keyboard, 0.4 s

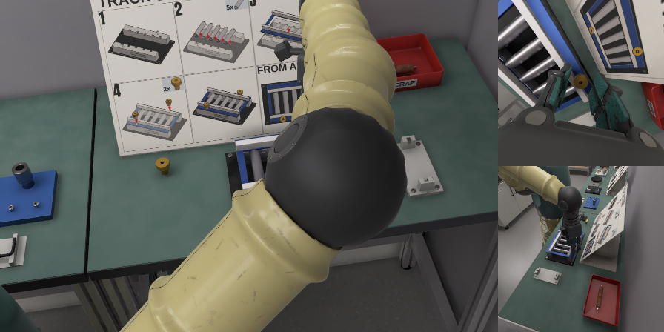R 76 763 797, -1 100 2, 64 -1 77, 41. Camera 1700, -5 74 67, 100 7 0

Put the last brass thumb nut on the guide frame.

> a21 r26 s7 q9 l1 z2
